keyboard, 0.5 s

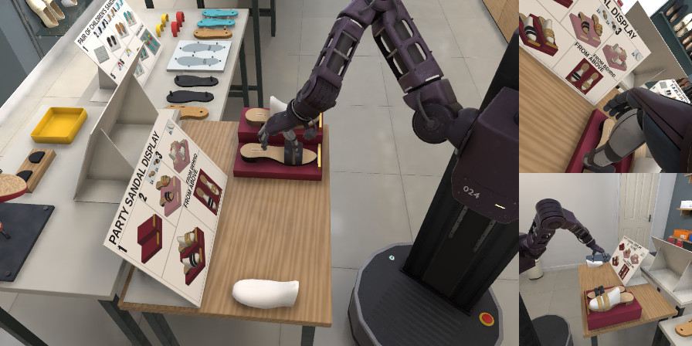R 19 713 739, 7 99 9, -97 4 23, 66, tips 12 0 105, 18 79 106, 3 79 106, -10 79 102, -23 78 91. Base. Camera 916, -3 74 67, 100 5 0

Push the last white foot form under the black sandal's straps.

> d3 f35 s122 i1 q37 j2
